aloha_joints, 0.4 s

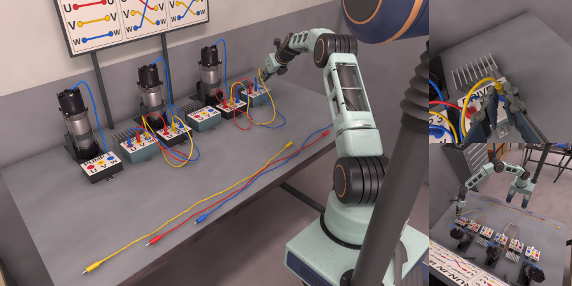R joints 40 54 8 56 19 32 -37, 738 -432 110, 66 -16 -74, -23 -97 1, 11. Torso joints 243. Base. Camera -204 596 715, 65 -51 -56, -63 -77 -4
[0.697, 0.939, 0.133, 0.985, 0.325, 0.550, -0.646, 0.08, 0.243, 0.000, 0.000, 0.000]

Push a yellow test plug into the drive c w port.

[0.698, 0.943, 0.133, 0.979, 0.324, 0.558, -0.646, 0.00, 0.243, 0.000, 0.000, 0.000]
